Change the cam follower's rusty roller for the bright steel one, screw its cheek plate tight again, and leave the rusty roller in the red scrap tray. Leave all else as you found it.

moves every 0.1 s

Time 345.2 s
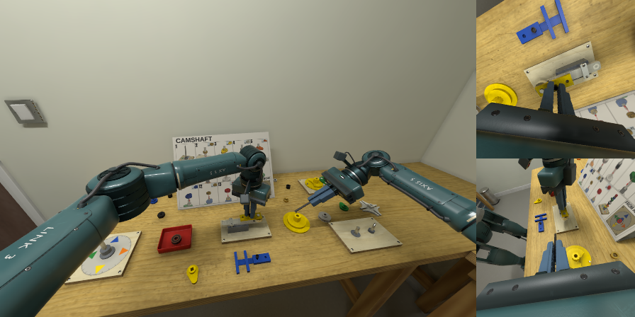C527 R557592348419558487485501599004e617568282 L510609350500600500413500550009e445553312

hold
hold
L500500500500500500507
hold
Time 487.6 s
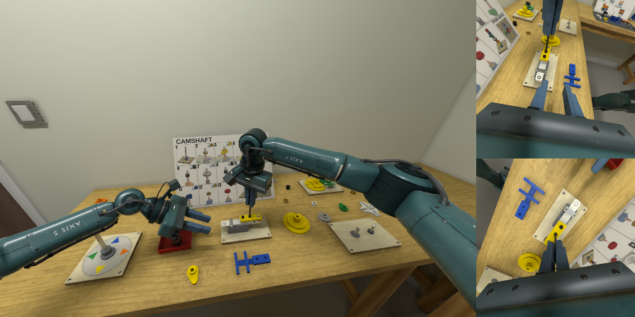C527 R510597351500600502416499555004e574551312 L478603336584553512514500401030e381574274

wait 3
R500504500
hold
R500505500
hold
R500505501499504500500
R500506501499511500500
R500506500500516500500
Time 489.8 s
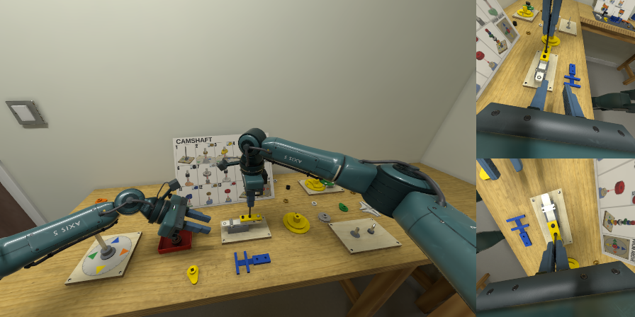C527 R510597351501600501493499600004e574551312 L478603336584553512514500401030e381574274

R501506500499518500500
R501505499500518500500
R500505499500518499500
R501506500499518500500
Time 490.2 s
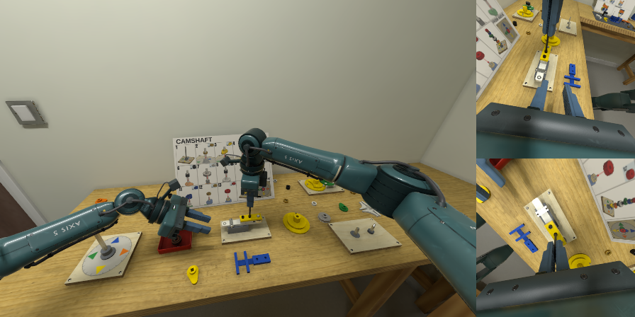C527 R510597351501600501520498598004e574552312 L478603336584553512514500401030e381574274

R501505500499517500500
R501505500499518500500
R500506500499518499500
R500506500499518499500
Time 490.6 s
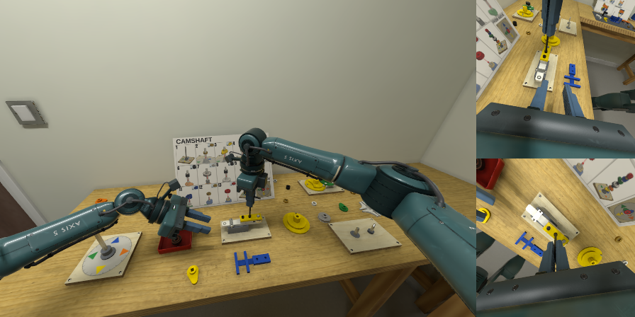C527 R510597351501600501545499589004e573552312 L478603336584553512514500401030e381574274

R501505499500518500500
R501505499500518500500
R501505500499517500500
R500506500499518499500
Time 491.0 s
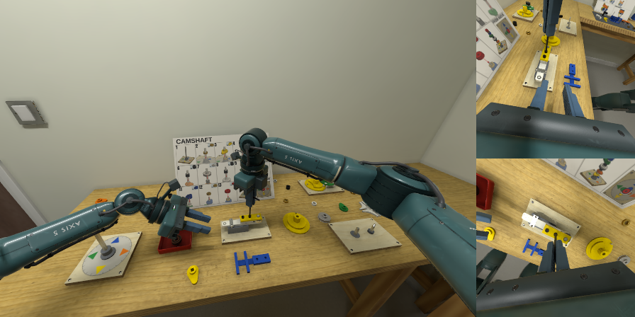C527 R510597351500600501567500574004e574552312 L478603336584553512514500401030e381574274

R500506500499518499500
R501505500499518500500
R501505500499518500500
R501506500499518500500
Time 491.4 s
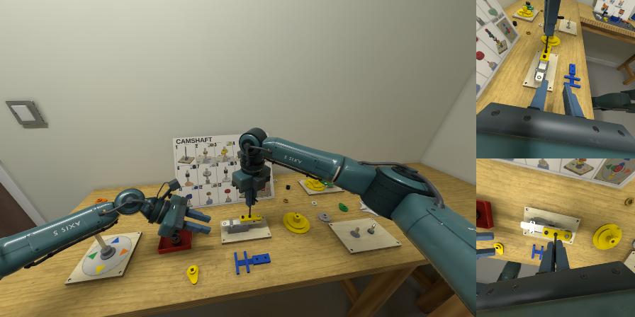C527 R510597351500600500585500553004e573552312 L478603336584553512514500401030e381574274

R501506499500518500500
R500505499500518499500
R500505500499518499500
R501506500499518500500
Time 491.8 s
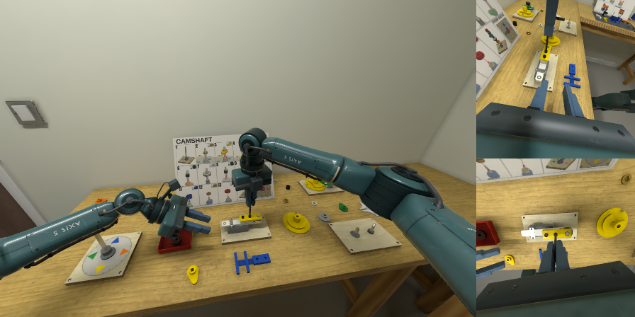C527 R510597351500600500596500529004e573553312 L478603336584553512514500401030e381574274

R501506500499518500500
R501506500499518500500
R501505500499517500500
R501506500499518500500
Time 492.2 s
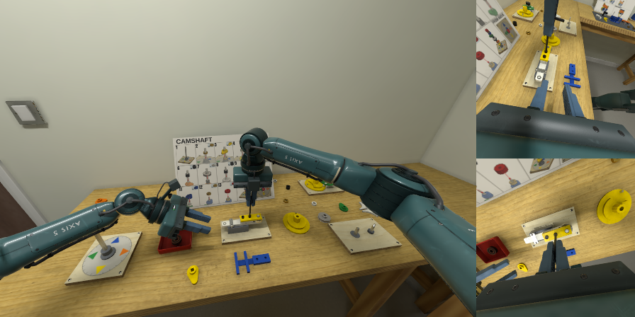C527 R511597351499600500600501503004e574553312 L478603336584553512514500401030e381574274

R500506500499518499500
R500506499500518499500
R501505499500518500500
R501505500499518500500
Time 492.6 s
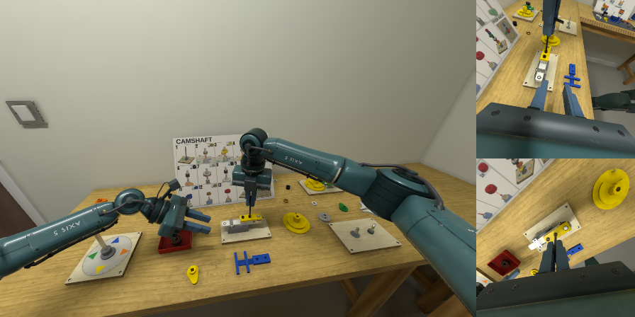C527 R511597351499600500597501475004e574553312 L478603336584553512514500401030e381574274

R501506500499518500500
R501506500499518500500
R501505500499518500500
R501505500499518500500
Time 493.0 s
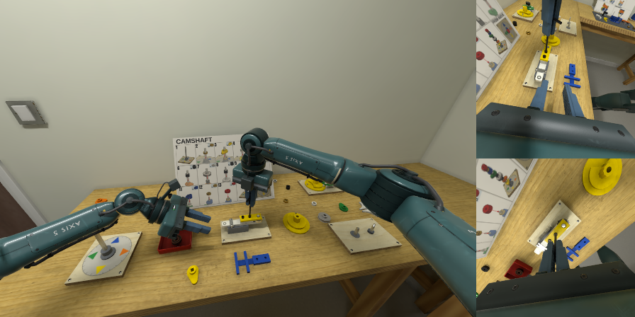C527 R511597351498600500587501451004e574554312 L478603336584553512514500401030e381574274

R500506500499518499500
R500506500499518499500
R501505499500518500500
R501505499500518500500
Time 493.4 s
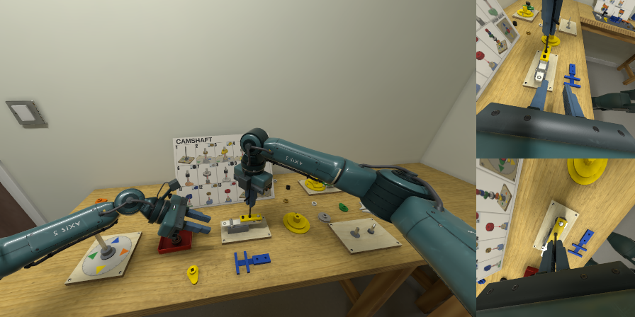C527 R510597350498600501571502430004e574554312 L478603336584553512514500401030e381574274

R501505500499518500500
R501506500499516500500
R501506500499512500500
R501506500499508500500
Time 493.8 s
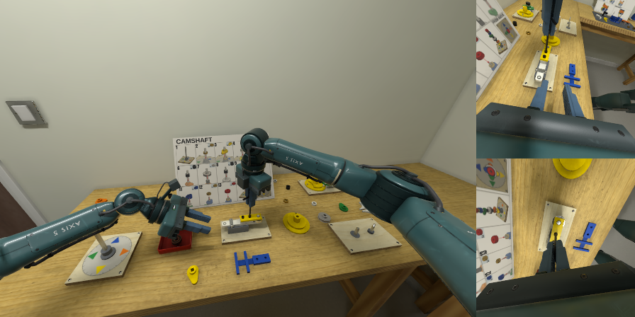C527 R510597350498600501556502417004e574555312 L478603336584553512514500401030e381574274

R501505500499507500500
R500500500500499500500
hold
hold
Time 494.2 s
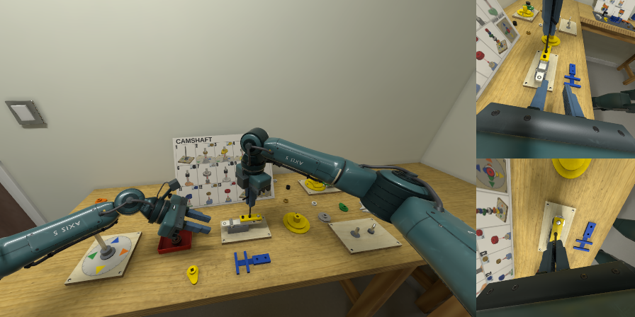C527 R510597350498600501557502418004e574554311 L478603336584553512514500401030e381574274

hold
hold
R500501501500503500500
R500501501500506500500
R500502501500508500500
